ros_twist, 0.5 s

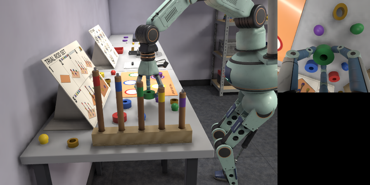R 462 441 54, 0 1 -100, -17 98 1, 47, tips 0 -31 146, 28 15 146, -28 16 146. Base. Camera 323 1412 433, 17 -92 -35, -98 -17 -4

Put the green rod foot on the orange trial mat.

twist: {linear: {x: 0.071, y: -0.209, z: 0.084}, angular: {x: 0.00, y: 0.00, z: 0.00}}
gripper: {position: 0.032}
thumb: {thumb_x: 0.000, thumb_y: 0.000, thumb_z: 0.000}
index: {index_x: 0.000, index_y: 0.000, index_z: 0.000}
middle: {middle_x: 0.000, middle_y: 0.000, middle_z: 0.000}
cmd_vel: {linear: {x: 0.000, y: 0.000}, angular: {z: 0.000}}
